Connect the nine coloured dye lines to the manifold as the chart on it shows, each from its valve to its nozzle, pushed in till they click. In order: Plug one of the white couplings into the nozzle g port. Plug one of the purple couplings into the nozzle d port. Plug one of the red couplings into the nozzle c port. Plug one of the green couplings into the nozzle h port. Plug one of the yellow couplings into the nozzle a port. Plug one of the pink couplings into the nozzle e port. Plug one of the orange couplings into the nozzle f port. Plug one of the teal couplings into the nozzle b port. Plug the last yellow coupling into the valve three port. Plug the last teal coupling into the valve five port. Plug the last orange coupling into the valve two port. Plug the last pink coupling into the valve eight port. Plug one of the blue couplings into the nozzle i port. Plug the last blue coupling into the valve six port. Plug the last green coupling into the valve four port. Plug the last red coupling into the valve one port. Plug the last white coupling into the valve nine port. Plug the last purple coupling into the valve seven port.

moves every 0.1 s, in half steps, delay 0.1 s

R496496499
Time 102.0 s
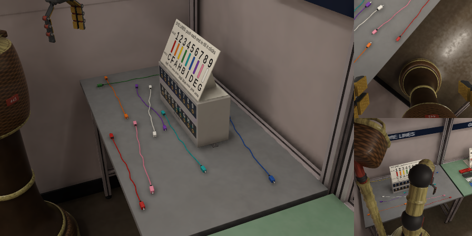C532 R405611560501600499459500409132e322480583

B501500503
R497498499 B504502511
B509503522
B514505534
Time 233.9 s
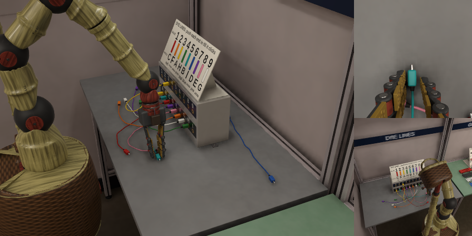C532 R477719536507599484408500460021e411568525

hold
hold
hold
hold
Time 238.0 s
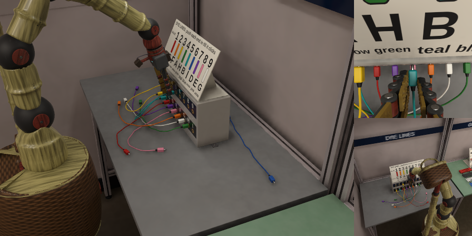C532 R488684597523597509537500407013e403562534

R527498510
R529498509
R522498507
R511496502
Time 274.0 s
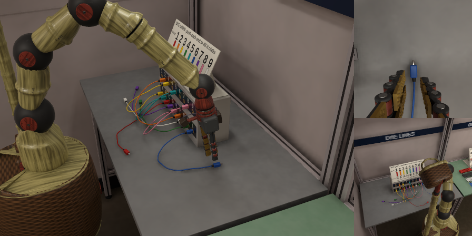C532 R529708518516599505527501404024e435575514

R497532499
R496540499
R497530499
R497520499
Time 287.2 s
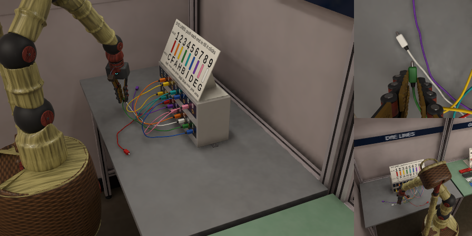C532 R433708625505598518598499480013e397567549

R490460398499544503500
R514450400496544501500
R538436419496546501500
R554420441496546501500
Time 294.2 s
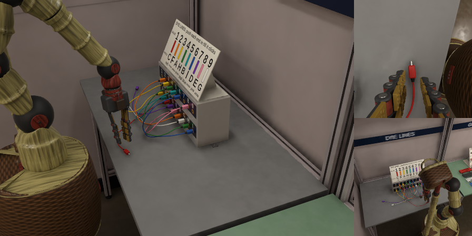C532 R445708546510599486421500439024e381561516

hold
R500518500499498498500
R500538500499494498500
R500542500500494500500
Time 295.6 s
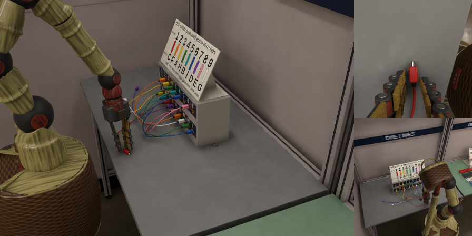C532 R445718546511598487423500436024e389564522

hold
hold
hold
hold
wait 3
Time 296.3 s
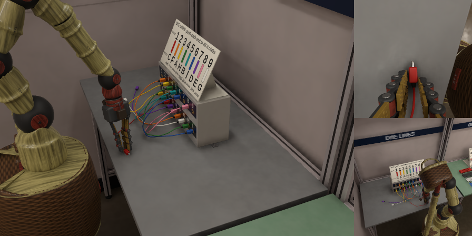C532 R445718546511598487423500436014e389564522

hold
hold
hold
hold
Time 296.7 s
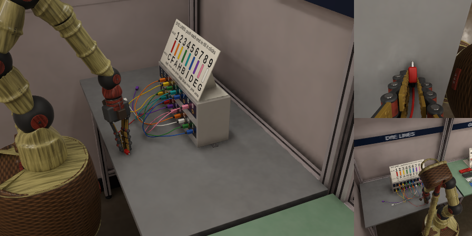C532 R445718546511598487423500436013e389564522

R497474499
R497448503500498500500
R491432529500488500500
R483432556500478500500
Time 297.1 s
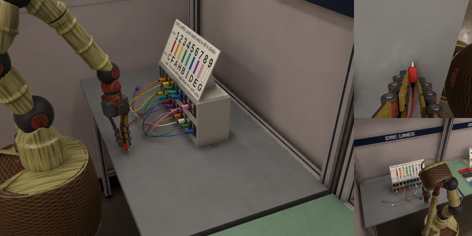C532 R445712547512598487424501435013e385562519

R477442586500470500500
R472454605501464502500
R472460611501458504500
R477460611501456504500
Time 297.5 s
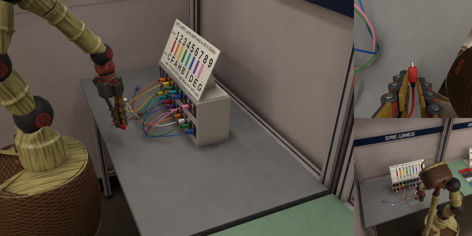C532 R440700566516598489442500419013e380560516

R483458611501458504500
R489454611503458501500
R500448610503456501500
R507444607503456501500
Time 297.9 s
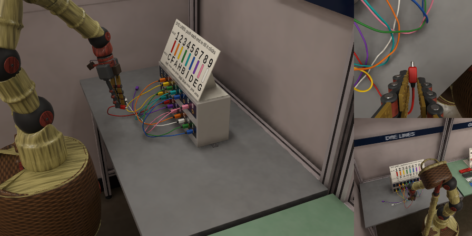C532 R437691590518598494470500405013e383559522

R515442605503458501500
R523442604503458501500
R534446600501456502500
R548452598502454499500
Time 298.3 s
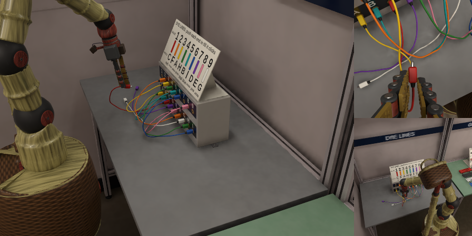C532 R441679613518598500501500400013e387559531

R571470585502456499500
R587490570502460499500
R590516552502470499500
R579536539504480499500
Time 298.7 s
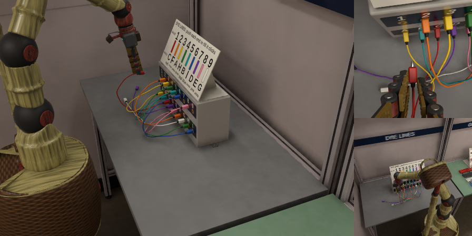C532 R457675631516599504531499405013e396561544

R556542523
R534534512
R515518501
hold
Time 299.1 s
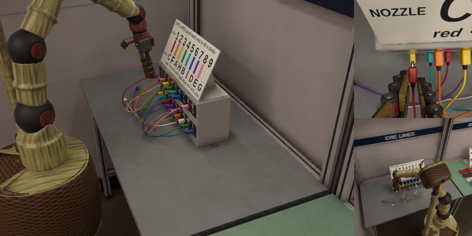C532 R468684636516599506537500407013e404567553

hold
hold
R504496501499498498500
R511494502
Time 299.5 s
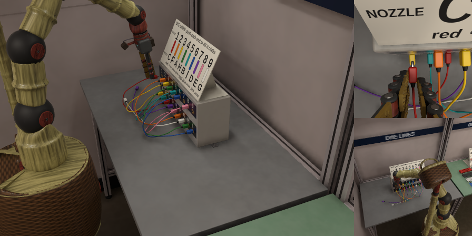C532 R468684636517598507537500407013e405567554

R514496504
R516500503
R516500503
R514496504
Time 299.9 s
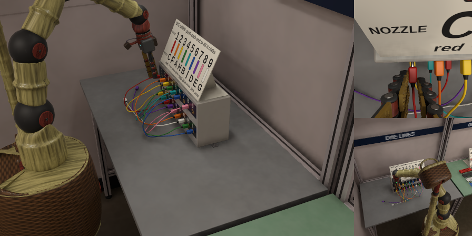C532 R471684637516598506538500407013e406568555

R521498506501500497500
R528496507
R528498507
R523498505
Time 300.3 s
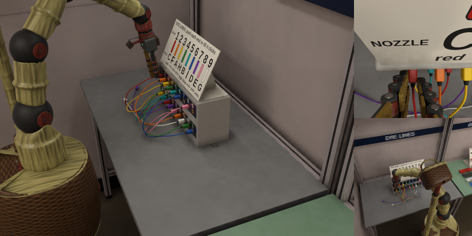C532 R473684638516599506538500408013e409569557

R509498501
R499498498
R497498497
hold
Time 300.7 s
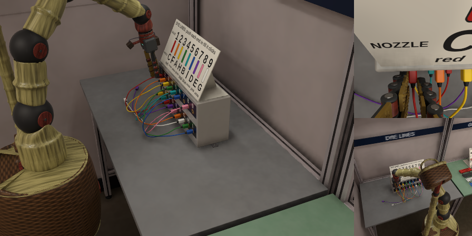C532 R473684638517598506538500408013e408569557

R499496496
hold
R499496496501500497511
hold
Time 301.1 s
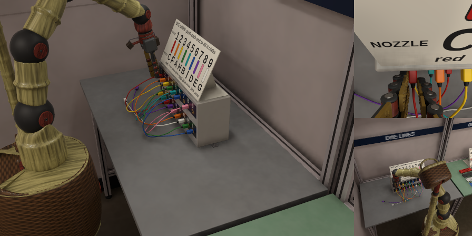C532 R473684638517598507538500408013e408569556

hold
hold
hold
hold
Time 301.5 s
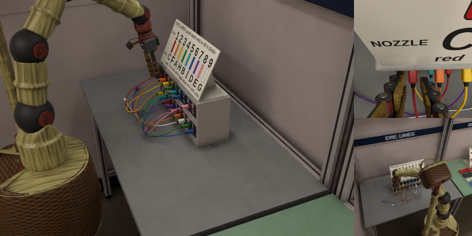C532 R473684638518598507538500408024e407568556

R496492495
R484472491
R468450486500498500500
R449440486500482500500
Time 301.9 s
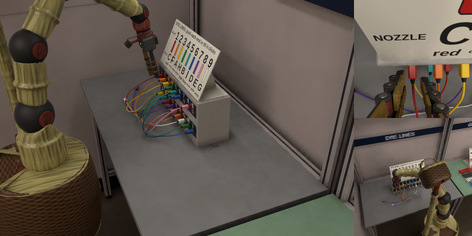C532 R471681637518598507538500408024e406567555

R437448488501464502500
R442470499501450502500
R453492505499442503500
R459504510499438503500
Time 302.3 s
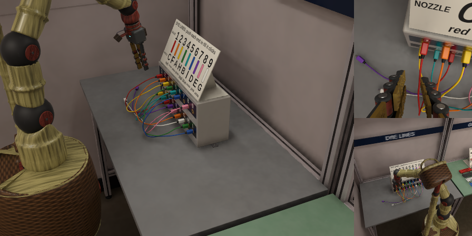C532 R459672636515598512563500422024e398562546

R459502510499436503500
R456496509501436502500
R456496509501438502500
R456500509500438500500
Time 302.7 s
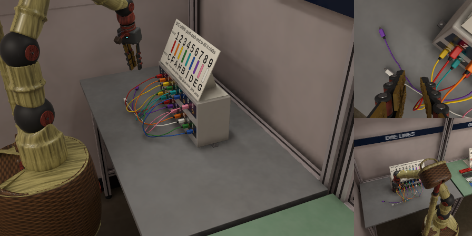C532 R450673639508598516591500459024e397562545

R457506510500438500500
R457516510501438502500
R458530508501438502500
R462562507501444502500
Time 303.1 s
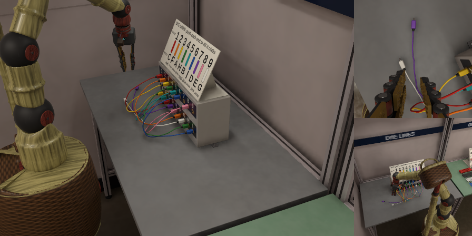C532 R441676642500598518600500503024e396562546

R468592507500452500500
R478608503500466500500
R485604501500480500500
R492586496500490500500
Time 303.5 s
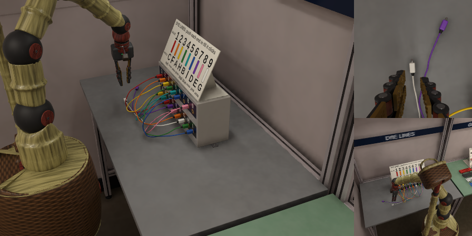C532 R436696643494599515594500534024e399567554

R497560497502496499500
R499530496
hold
hold
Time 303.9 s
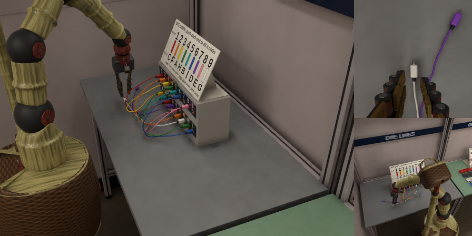C532 R435708643494599516593500537024e402572561

hold
R499518498501502502500
R502536499501504502500
R501542497
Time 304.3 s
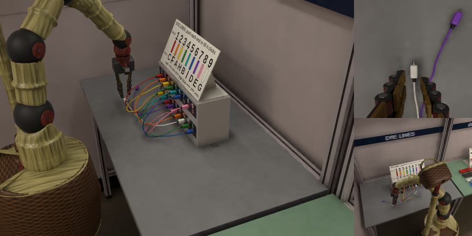C532 R435711643493599516593501536024e403573561

R502530499502504499500
R499520496
R499512496
R499504496
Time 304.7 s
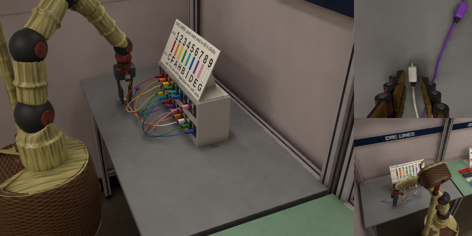C532 R436717644494598516594500534024e405576565

hold
R499496498
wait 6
R499494496500500500476
hold
R499496498
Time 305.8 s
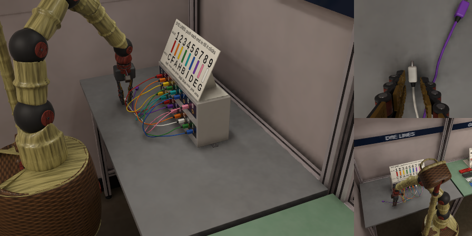C532 R436718643494598516594500534024e405576565

hold
hold
hold
hold
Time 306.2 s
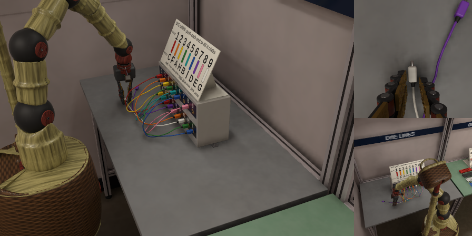C532 R436718644494598516594500534017e405576565

hold
hold
hold
hold
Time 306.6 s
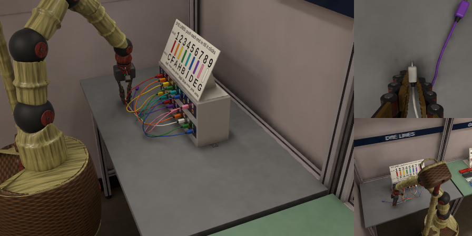C532 R436718644494598516594500534013e405576565

hold
R499472496
R496448493500502500500
R481436469500510500500
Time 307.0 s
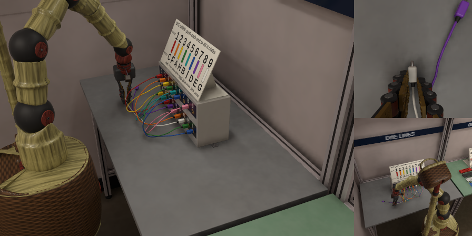C532 R436717643494598516594500534013e405576564

R462448437500520500500
R456466407500530500500
R462484388498536501500
R482490379498538501500
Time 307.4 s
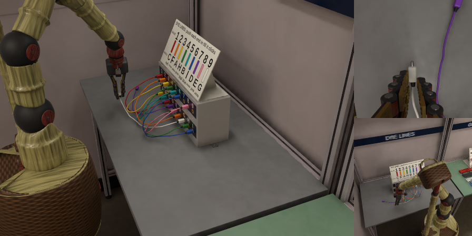C532 R429706632496598518598500521013e397567550

R503488379498538501500
R517484378496538501500
R526484377496536501500
R533482381496536499500
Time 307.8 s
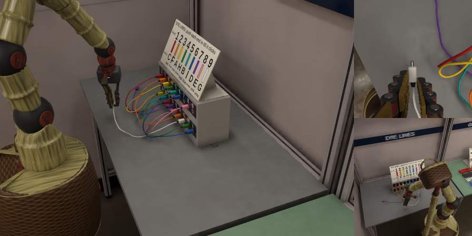C532 R428704606501598519600501493013e389561531

R536478382497538499500
R541474385497538499500
R544470388496538499500
R552464393496538499500
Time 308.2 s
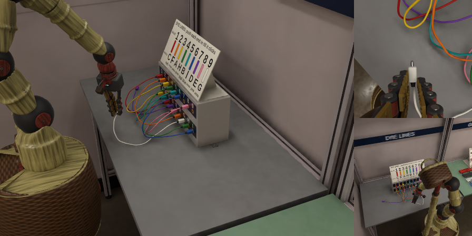C532 R436700582505598519594501467013e380559516

R559456400496538499500
R568446409496538499500
R573440418496540499500
R582434432496540499500
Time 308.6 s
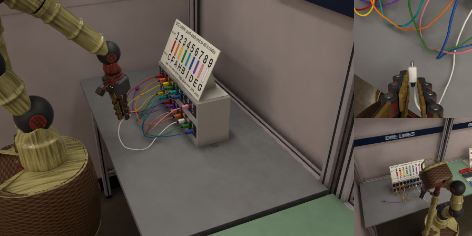C532 R448691561509598516582502442013e371558510

R591432446496538499500
R603440461496538499500
R610452475497540499500
R617472496497540497500
